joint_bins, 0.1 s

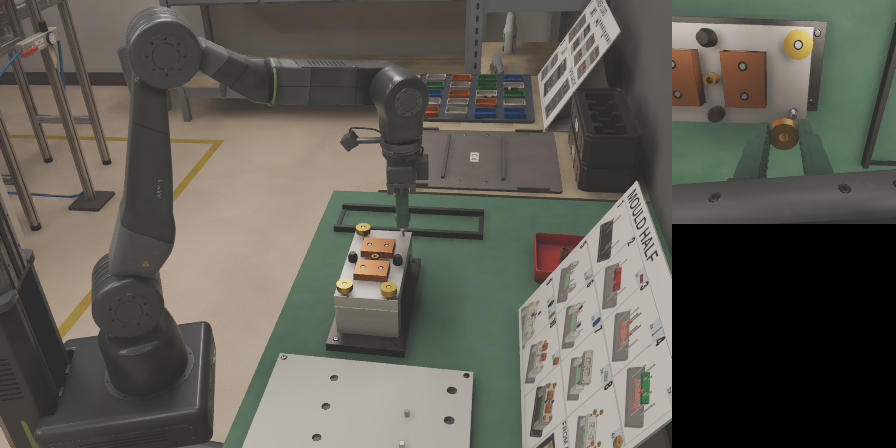R joints -10 26 74 0 80 -157, 554 22 130, 0 0 -100, 22 98 0, 26. Torso joints 354. Camera 349 -964 742, 7 85 -53, 99 -13 -7

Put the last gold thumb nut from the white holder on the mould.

127 128 131 128 124 123 1 128
